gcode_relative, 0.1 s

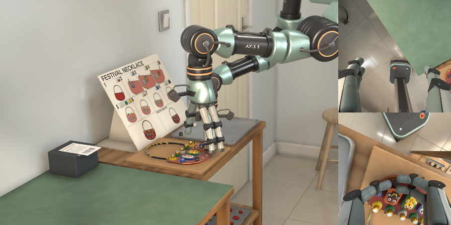R 361 -307 21, 0 0 -100, 43 90 0, 8, tips 0 -14 130, 12 12 130, -12 10 130. L 614 135 243, 0 0 -100, 0 -100 0, 126, tips 0 75 145, 12 -74 147, -12 -74 147. Base. Camera 1195 1283 699, -38 -88 -29, -91 41 -4

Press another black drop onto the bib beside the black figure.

T1 G91 G1 X0.0 Y0.0 Z0.0 A0.0 B0.0 C0.0 S10.9
T1 M100 (middle) 0.0 1.2 -0.1
